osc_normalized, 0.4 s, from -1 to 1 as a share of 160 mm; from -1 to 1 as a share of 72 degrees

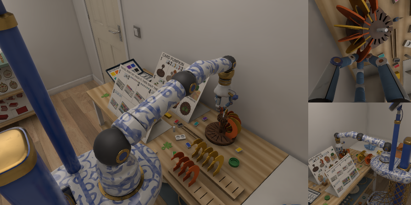R 691 73 120, -7 -7 -99, -69 73 0, 4, tips 0 -11 147, 8 6 145, -7 6 146. Base. Camera -58 -426 821, 44 67 -60, 80 -59 -6

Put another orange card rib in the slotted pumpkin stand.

[0.000, 0.000, 0.000, 0.000, 0.000, 0.000, 0.89, 0.000, -0.014, -0.007, 0.006, 0.003, 0.000, -0.010, 0.001, 0.000, 0.000, 0.000, 0.000]
